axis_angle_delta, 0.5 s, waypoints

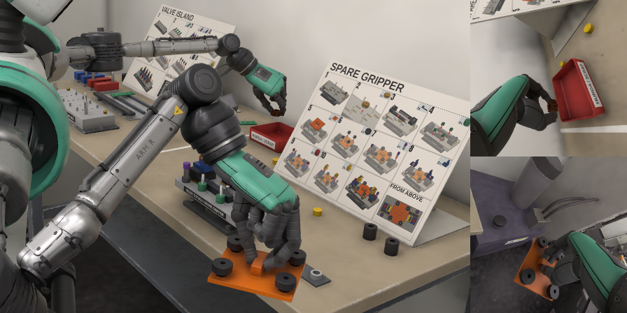R 372 -400 186, -8 -13 -99, 86 -51 0, 7, tips 15 36 123, 24 58 125, 6 58 125, -10 43 56, -22 41 51. L 697 502 84, 43 34 -84, -63 78 0, 9, tips 15 -31 124, 15 -65 125, 7 -45 63, -10 -43 56, -22 -41 51. Base. Camera 135 -1065 593, 26 89 -36, 96 -26 6

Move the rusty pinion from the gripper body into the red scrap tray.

right position: -0.1 -0.1 0.1; gripper: 0.0; thumb: 0.7 4.4 -2.8; index: -0.6 -2.9 -1.6; middle: -0.2 -2.3 -1.4; ring: 0.0 0.0 0.0; little: 0.0 0.0 0.0
left position: 0.0 -0.1 -0.1; rotation: 0.00 -0.99 -0.13 0.1; gripper: 0.0; thumb: 0.0 -0.7 -0.1; index: 0.1 0.7 -0.2; middle: 0.0 0.0 0.0; ring: 0.0 0.0 0.0; little: 0.0 0.0 0.0
base: 0.3 0.3 -1.3
